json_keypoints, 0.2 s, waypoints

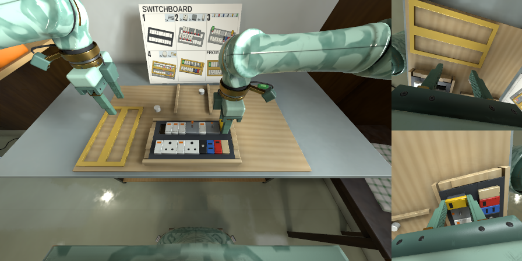R 480 -91 865, -1 0 -100, -100 1 1, 44. L 512 241 928, 1 0 -100, 100 1 1, 60. Base. Head 0 54. Camera 216 0 1197, 58 0 -81, 0 -100 0
{"right": {"points": [481.3, -91.2, 985.4, 512.1, -91.5, 865.1, 448.2, -91.2, 865.7]}, "left": {"points": [511.5, 241.7, 1047.7, 552.0, 241.8, 927.9, 472.2, 241.1, 927.5]}, "base": [0.0, 0.0, 0.000], "head": [0.000, 0.950]}

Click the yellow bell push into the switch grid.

{"right": {"points": [480.9, -91.1, 974.8, 507.1, -91.5, 854.6, 452.3, -91.1, 855.1]}, "left": {"points": [511.6, 241.8, 1047.5, 552.1, 241.9, 927.7, 472.3, 241.2, 927.3]}, "base": [-0.1, -0.1, 0.000]}
